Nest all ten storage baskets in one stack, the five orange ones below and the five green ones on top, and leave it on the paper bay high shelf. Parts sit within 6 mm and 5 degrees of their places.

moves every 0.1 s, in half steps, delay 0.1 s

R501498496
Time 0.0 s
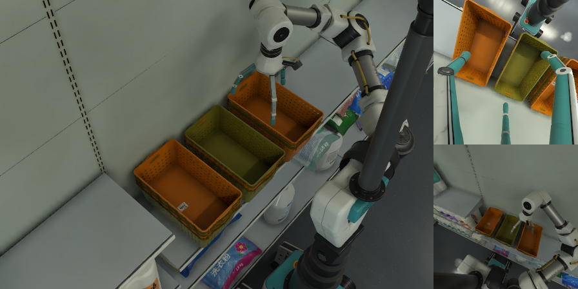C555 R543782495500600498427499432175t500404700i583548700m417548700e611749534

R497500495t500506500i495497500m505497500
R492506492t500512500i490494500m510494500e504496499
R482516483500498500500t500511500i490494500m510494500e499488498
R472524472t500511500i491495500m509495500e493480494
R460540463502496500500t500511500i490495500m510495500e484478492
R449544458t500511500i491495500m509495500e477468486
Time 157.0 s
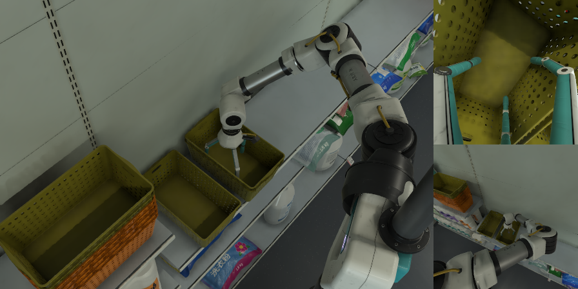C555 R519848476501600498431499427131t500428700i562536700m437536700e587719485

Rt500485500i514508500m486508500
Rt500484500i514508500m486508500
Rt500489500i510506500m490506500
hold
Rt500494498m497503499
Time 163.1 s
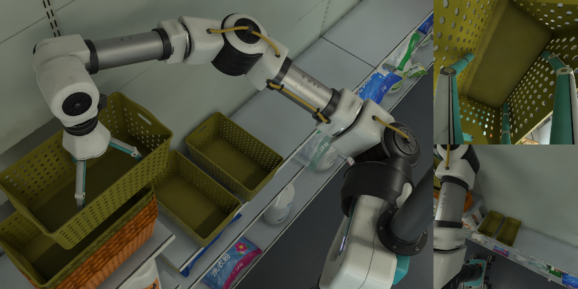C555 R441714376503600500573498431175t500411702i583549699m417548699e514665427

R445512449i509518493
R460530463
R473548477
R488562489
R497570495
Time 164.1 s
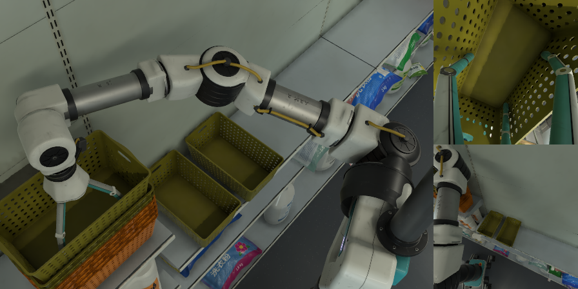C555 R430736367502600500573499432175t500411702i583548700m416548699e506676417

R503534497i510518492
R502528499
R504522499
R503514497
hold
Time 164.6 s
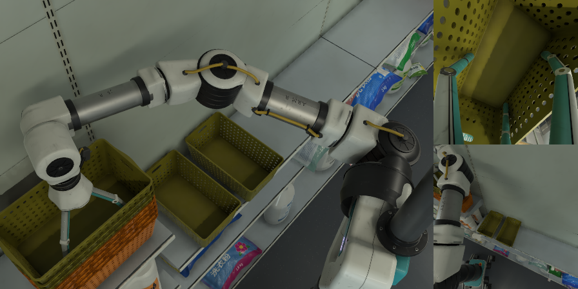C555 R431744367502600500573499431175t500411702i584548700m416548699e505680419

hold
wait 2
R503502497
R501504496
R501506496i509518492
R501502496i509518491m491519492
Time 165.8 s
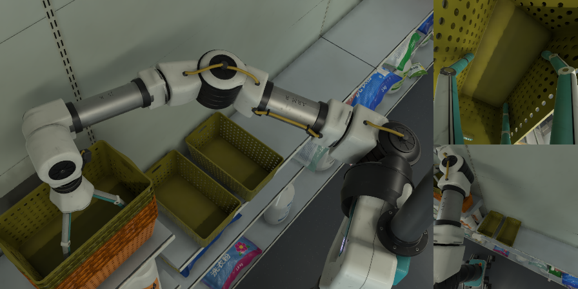C555 R431745367501600500573499431175t500411702i584548698m416549699e505680419

Rt500506498i487493501m511494500
Rt500510499i486492501m512493501
Rt500513500i488492501m511492501
Rt500512500i489493500m511493500
Rt500506500i495497500m509494500
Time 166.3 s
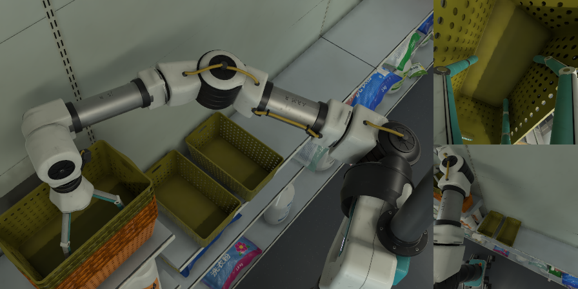C555 R431745367502600500573499431141t500424699i565538699m432539700e505681419

Rt500504500i497498500m504497500
Rt500508501i490494501m508495501
Rt500520501i476486501m522487501
Rt500499500i502501500m499501500
R503500497
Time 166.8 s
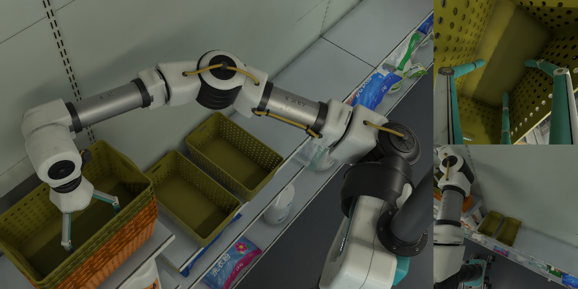C555 R431745367502600500573499431098t500442700i546526700m452527700e505681419

hold
Rm497502499
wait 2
R501490496
R499478496
R501462494
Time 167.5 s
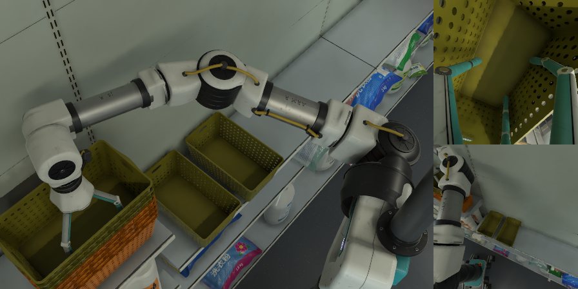C555 R431745367502600500573499431127t500430700i560535699m440535699e505681419

R503446495
R505426497502500500500
R504408499
R502402499
R505404497
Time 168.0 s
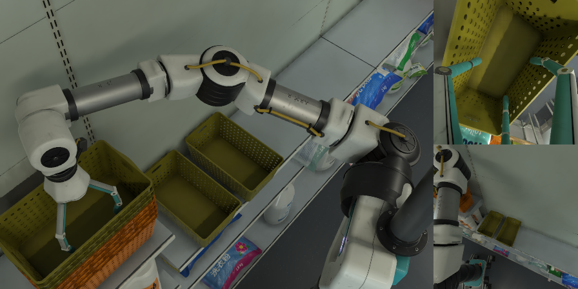C555 R431733367501600500573499431127t500430700i560535699m440535699e506675416

R510416502500504498500
R517428513500508500500
R529448530500514500500
R542466546500520500500
R555484561500526500500e536482579
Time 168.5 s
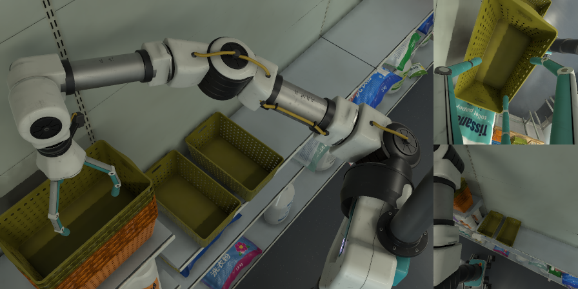C555 R433715369501600500570499428127t500430700i560535699m440535699e509666415

R562494572500530500500
R569498579500534498500
R571496584500536498500
R573498587500538498500
R573500587500538498500
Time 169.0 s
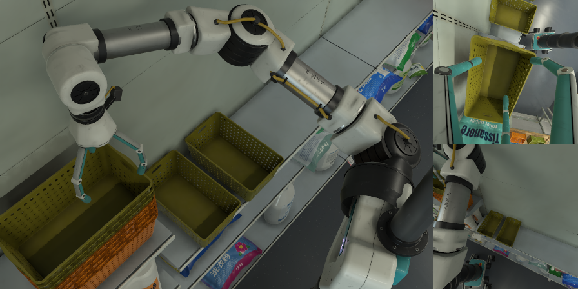C555 R446714386501600500552499414127t500430700i560535699m440535699e519663435

R575502587500538498500
R577502588500538498500
R577506586500538498500
R578512584500538498500
R574524581500536498500
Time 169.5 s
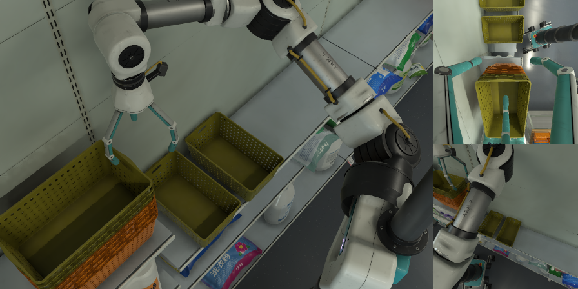C555 R462714407501600500525499403127t500430700i560535699m440535699e535664455

R570536580500536498500
R564552574500532498500
R559566569500530498500e576536559
R553578559500526500500
R549588552500524500500
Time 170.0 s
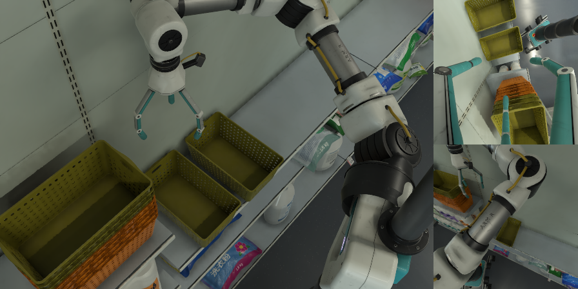C555 R478724425501600499499499400127t500430700i560535699m440535699e552670470

R546592547500522500500
R544594546500522498500
R542594546500522498500
R542596546500522500500
R542596546500522500500
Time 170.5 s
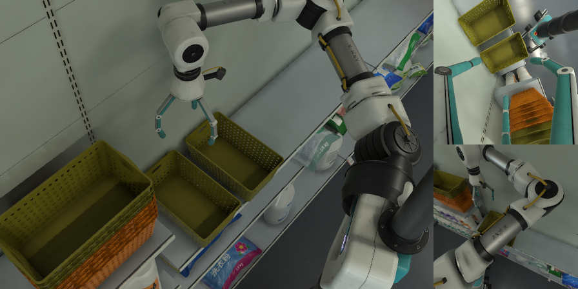C555 R488744437501600499481499402127t500430700i560535699m440535699e565680479

R542594546500522500500e562544524
R542594548500522500500
R542594548500520500500
R542592548500520500500
R542590546502520500500
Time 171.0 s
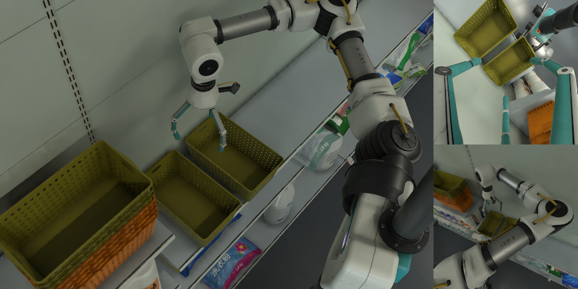C555 R497766448501600498465499406127t500430700i560535699m440535699e578690484

R542590548502522500500
R542590548502522500500
R542590546500522500500
R542590544500522500500e547526504
R542592546500522500500
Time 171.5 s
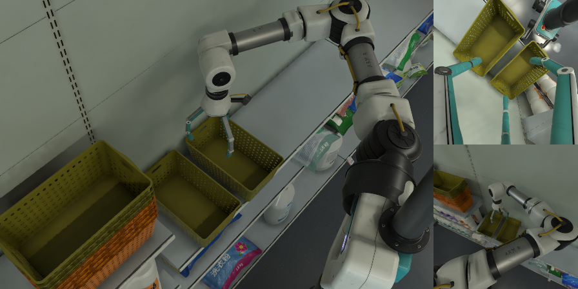C555 R506786460501600498450499413127t500430700i560535699m440535699e589699486

R539592549502520500500
R539594549500520500500
R538594545500518500500
R534596538500516500500
R526596529502512500500
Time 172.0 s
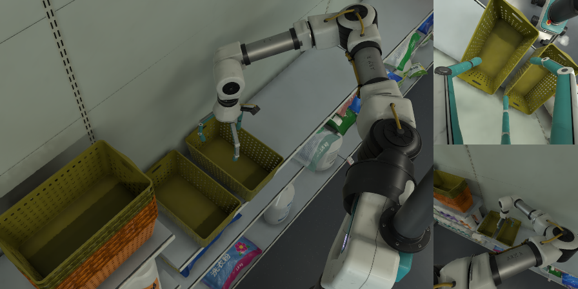C555 R515807471501600498437499422127t500430700i560535699m440535699e596704486

R518596519502510500500
R512594511e480524499
R507594504
R504594499501502502500
R503594497
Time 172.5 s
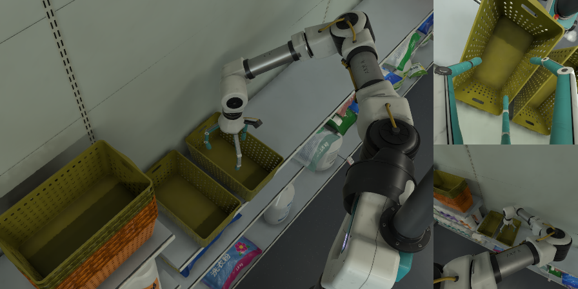C555 R519829476502600498432500427127t500430700i560535699m440535699e593710486

R503592497
R501580496
R501566496e470528495
R501546496
R500530498
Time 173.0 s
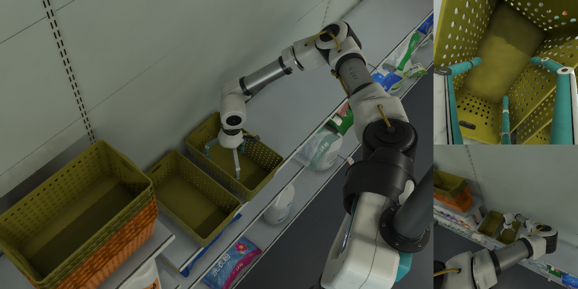C555 R519849476501600498431499427127t500430700i560535699m440535699e586718485

R502514499
R503506497
hold
hold
hold
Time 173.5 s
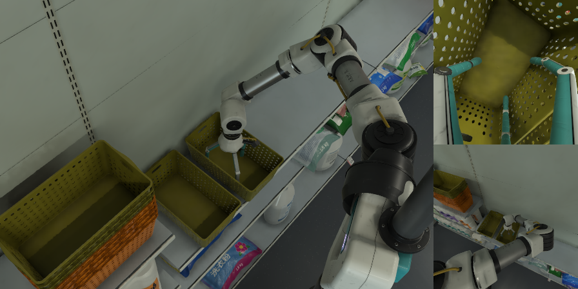C555 R519853476501600498431499427127t500430700i560535699m440535699e584720484

hold
R500496498
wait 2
Rt500494500i505503500m495503500
R501496496t500489500i510506500m490505500
Rt500485500i513508500m487508500
Rt500484500i514508500m486508500
Rt500485500i513507500m487508500
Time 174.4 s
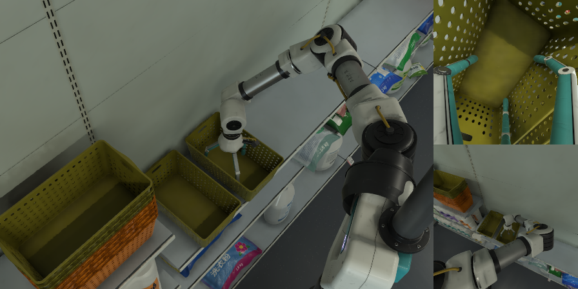C555 R519853476501600498432499427151t500418700i571541700m429541700e584720484

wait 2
R500498498t500494498i503504499m497504499
Rt500493497
Rt500492497i503505498m497505498
Rt500491497m497505498
Rt500490497i503506498m497506498
Rt500489496i504507498
Rt500488496m496507498
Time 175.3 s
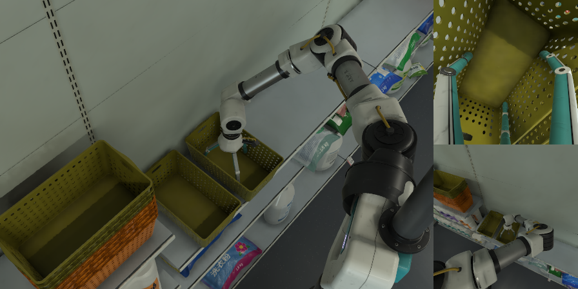C555 R519853476501600498431499427174t500408701i582545701m418545700e583720484

R501494496t500487495i504508497m496507497
R503486497t500486495i504509497m496508497
R503470495t500486494
R503450495t500485494i505510496m496509497
R504430493t500484493m496510497
R503414495498500500500t500483493i505511496m495510496
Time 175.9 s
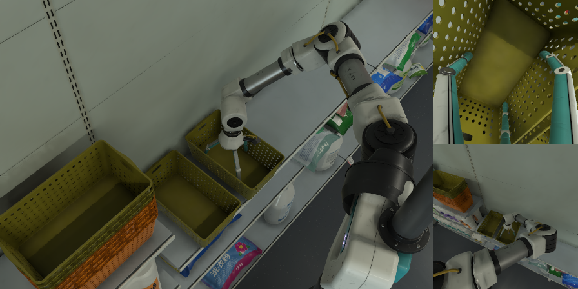C555 R519848475500600498431499427174t500408701i582545700m417545700e586718485

R504402493t500482493m495511496
R506392491t500481493i506512496
R509384490t500480492m495512496
R509382488500498500500t500479492i506513495e549462500
R504382484500496500500i506514495m495513496
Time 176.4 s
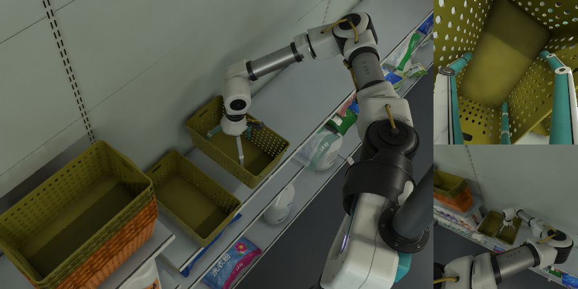C555 R520826474500600497431498427174t500408701i582545700m417545700e596710486

R499382479500494500500t500478491m494514496
R492384473500492498500t500477490i507515495
R486384467500488498500t500476490m494515495
R480386464500484498500t500475490i507516495
R475390459500482498500t500475489i507516494m494516494
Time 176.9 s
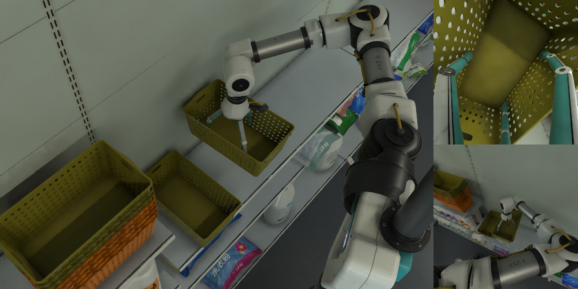C555 R519801470500600498436498423174t500408701i583545700m417545701e603704486

R474392454500480500500i507517494
R471394451500478500500m493517494e475470500
R472396447500478500500i507518494
R472398447500478498500m493517494
R470396447500478498500i508518494m493517494
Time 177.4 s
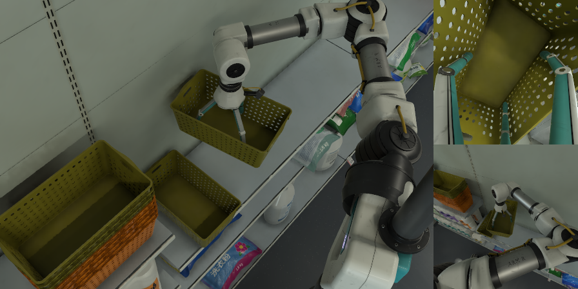C555 R513778460500600498449498414174t500409701i583546700m417546700e598698486

R470398449500478500500i508518493m493518494
R472398449500478500500i508519493
R474398450500478500500i508519492m493518493
R476396448500476500500m492518493e459458492
R475396446500478500500
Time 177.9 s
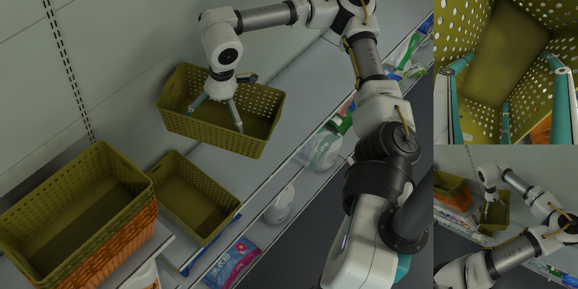C555 R506756449501600498464499407175t500410701i583547700m417547700e588690485

R473394444500478500500
R473394444500478500500i509519493m492518493
R473392446500478500500
R472392447500478500500m492519493e453448476
R471394445500476500500
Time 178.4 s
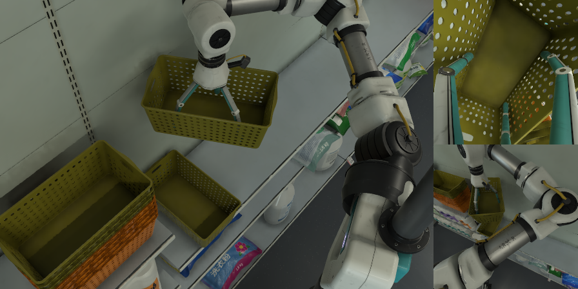C555 R500733438501600498481498402175t500410701i583547700m417548700e576680482

R468400440500472500500i509520492
R461410434500468500500
R450424429500464500500
R443442426500462500500m492518492e431454454
R437458424500460500500e437450449
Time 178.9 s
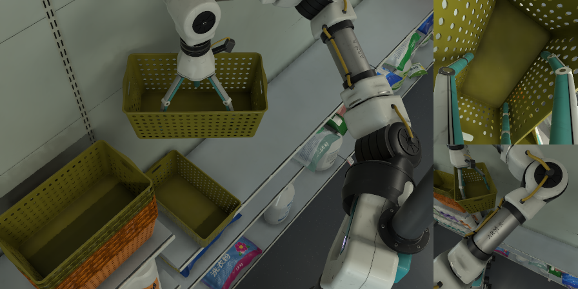C555 R491713425502600498504498400175t500411701i583548700m417548700e562668474

R437472424500458500500
R436486426500458500500
R438494426501458502500m492518493
R437498430501460502500i509520491
R439498431500458502500
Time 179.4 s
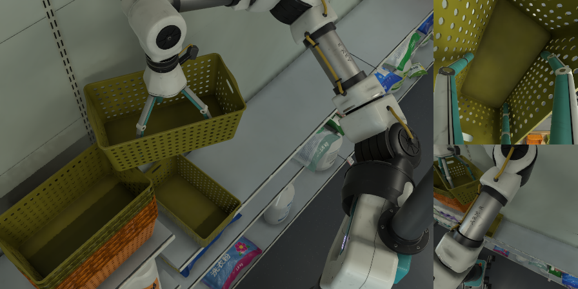C555 R476709409503600499535498406175t500410701i583548700m417548699e546660461

R440496429500458502500
R436498426500458502500i510520492m491519494
R433498423500460502500
R427500422500464500500t500472489
R419500420501468502500
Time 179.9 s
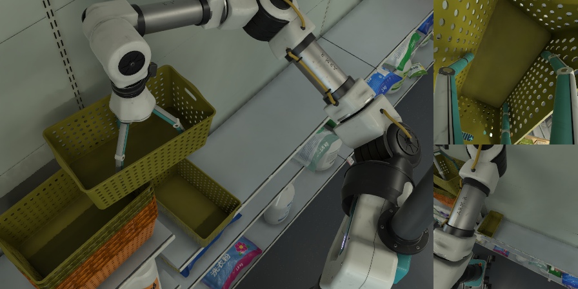C555 R461709393503600500563498422175t500411701i584549699m416548700e530660448

R415500419501476502500
R411498422501486502500i508518493m492518492
R413496428500494502500
R420498432
R431502439
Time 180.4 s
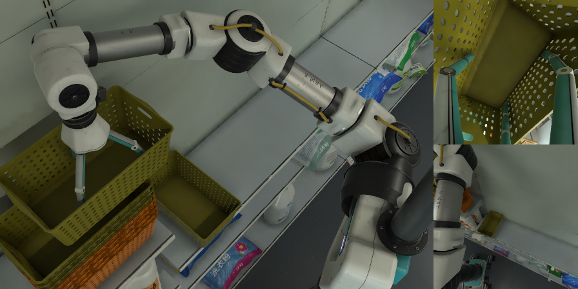C555 R442709376504600500573497432175t500411702i584549699m416548700e515661426

R445508447501500502500m493518492
R458522461
R472540472i507518494
R484556483i507517494
R494566492
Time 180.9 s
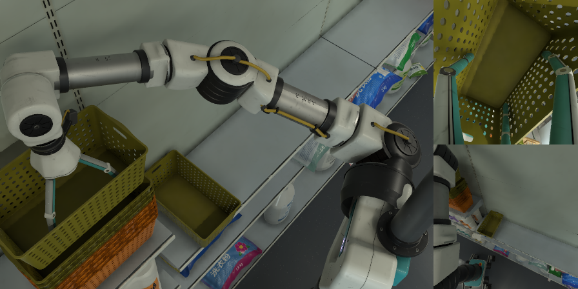C555 R431714367503600501573498432175t500411702i584549700m416549699e508665409

R500572498m493517494
R502574499i506517493m494517494
R502570499
R500560498
R500550498
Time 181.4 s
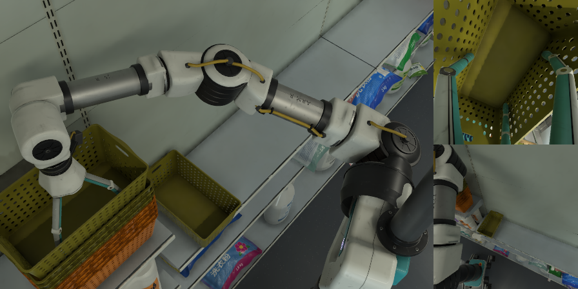C555 R431731367503600500573498432175t500411702i584549699m416548699e506672414

R502540499m494517495
R505534497i505516494
R503526497m495517495e499508506
R501518496
Ri505516495
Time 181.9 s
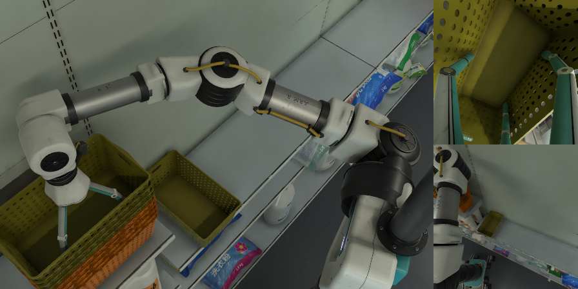C555 R431739367503600500573498432175t500411702i585549699m416548700e506676417

hold
Ri504516495
hold
Ri504516495
Rt500494496i495501499m504502498
Rt500504497i490495500m510496499
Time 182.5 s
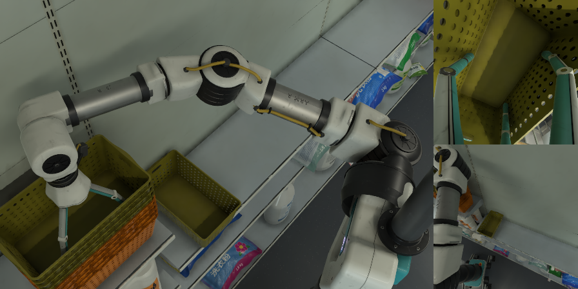C555 R430740367502600501573499432175t500411701i584549699m416548700e506676417

Rt500508498i488493501m511494500
Rt500513501i488492501m511492501
R503498497t500514501i489493501m511492501
Rt500506500i490494500m511494500
Rt500504500i496497500m504498500
